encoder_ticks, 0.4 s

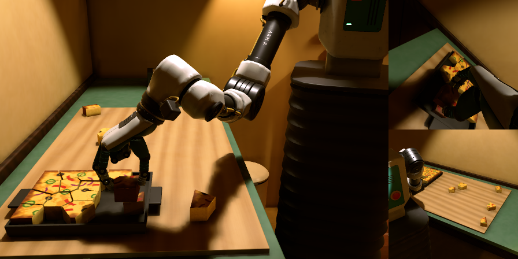R joints 29 15 80 -18 -89 55, 538 -427 95, -1 0 -100, 46 -89 0, 44, tips 15 15 125, 24 73 126, 6 74 125, -10 43 56, -22 42 51. Torso joints 422. Base. Camera 1080 -99 439, -88 -30 -36, -33 95 1
2380,2215,2963,1844,1034,2668,44,15,15,125,24,73,126,6,74,125,-10,43,56,-22,42,51,422,0,0,2048

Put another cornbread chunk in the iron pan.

2374,2220,2973,1849,1031,2669,29,16,24,124,24,69,124,6,70,124,-10,43,56,-21,42,51,423,13,2,2084
